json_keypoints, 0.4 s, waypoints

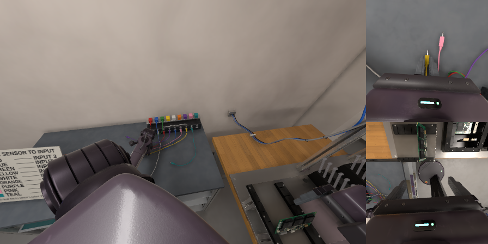R 325 -157 1248, 0 0 -100, -56 -83 0, 110. L 246 549 835, -33 18 -93, 47 88 0, 11. Base. Head 42 45. Camera 114 56 1591, 52 47 -71, 67 -74 0
{"right": {"points": [324.5, -157.2, 1367.9, 361.0, -103.4, 1247.9, 288.3, -211.2, 1248.0]}, "left": {"points": [285.6, 527.5, 946.3, 253.6, 562.6, 835.0, 239.1, 535.7, 834.9]}, "base": [0.0, 0.0, 0.000], "head": [0.734, 0.787]}

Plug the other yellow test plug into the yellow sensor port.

{"right": {"points": [324.4, -157.3, 1368.0, 360.8, -103.5, 1247.9, 288.1, -211.3, 1248.0]}, "left": {"points": [305.1, 505.2, 1002.8, 273.4, 551.1, 896.1, 260.7, 535.7, 895.1]}, "base": [0.1, 0.0, 0.000]}
